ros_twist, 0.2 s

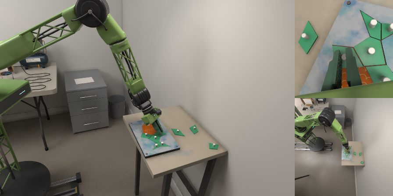R 1009 14 21, 55 -31 -78, -50 -87 0, 10. Base. Camera 932 -793 695, -1 87 -49, 100 5 6

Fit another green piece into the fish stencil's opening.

twist: {linear: {x: -0.001, y: 0.000, z: -0.003}, angular: {x: 0.00, y: 0.00, z: 0.00}}
gripper: {position: 0.024}
cmd_vel: {linear: {x: 0.000, y: 0.000}, angular: {z: 0.00}}
